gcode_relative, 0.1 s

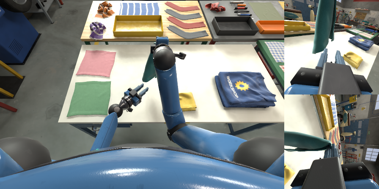R 618 -86 1221, 90 -4 -44, 44 -1 90, 3. L 498 -12 995, 72 -67 -15, -68 -73 0, 28. Base. Head 0 62. Camera 95 0 1662, 47 0 -88, 0 -100 0

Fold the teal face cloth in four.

T1 G91 G1 X-3.0 Y-1.0 Z0.0 A0.0 B0.0 C2.7 S0.0
T2 G91 G1 X-1.1 Y-4.4 Z0.2 A-0.3 B-0.3 C-0.4 S31.0
